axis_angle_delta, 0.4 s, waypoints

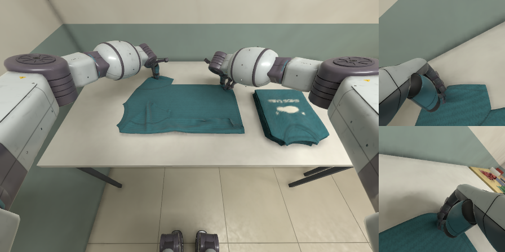R 894 -232 820, 1 -2 -100, 53 -85 2, 0, tips 23 51 150, 29 70 152, 6 74 153. L 1000 222 820, 2 0 -100, -98 -20 -2, 0, tips 23 -53 150, 30 -72 153, 6 -74 153. Base. Head 0 56. Camera 182 0 1438, 56 0 -83, 0 -100 0

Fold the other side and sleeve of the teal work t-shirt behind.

right position: -0.2 0.4 -0.1; rotation: 0.71 0.67 -0.20 0.1; gripper: 0.0; thumb: 0.1 1.5 -0.6; index: 0.0 -1.0 -0.3; middle: 0.0 -0.7 -0.2
left position: -0.4 -0.2 -0.1; rotation: -0.30 0.92 0.24 0.1; thumb: 0.1 -1.4 -0.5; index: -0.1 1.2 -0.4; middle: 0.0 0.7 -0.2
base: 0.0 0.0 0.0
head: 0.1 -0.1
